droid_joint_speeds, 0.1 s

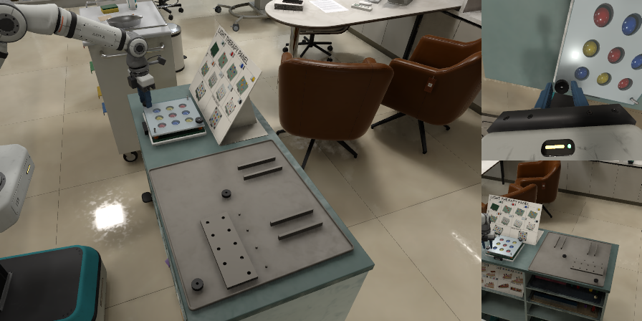R joints -25 35 85 0 59 -2, 602 258 72, 0 1 -100, 45 -89 -1, 36. Torso joints 455. Base. Camera 691 -918 781, 18 73 -66, 97 -22 1

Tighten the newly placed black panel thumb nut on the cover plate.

[0.01, 0.02, -0.01, 0.01, 0.00, -2.06, 0.67, 0.000, 0.000, 0.000, 0.00]
